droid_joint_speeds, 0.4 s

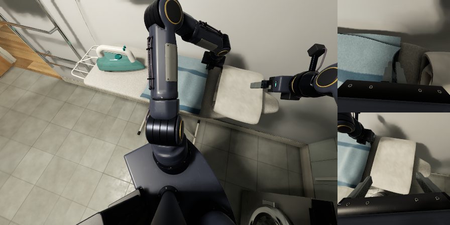R joints -36 36 7 85 -11 40 -14, 477 162 1120, 29 50 -82, 87 -50 0, 110. L joints 52 36 37 94 -72 50 65, 491 483 917, 20 29 -94, 72 -69 -6, 7. Torso joints 537. Camera 1 56 1533, 20 39 -90, 89 -46 0

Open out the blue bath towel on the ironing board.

[0.00, 0.00, 0.00, 0.01, 0.00, 0.00, 0.00, 0.00, 0.06, -0.25, 0.09, 0.07, 0.23, 0.08, -0.17, 0.95, 0.000]
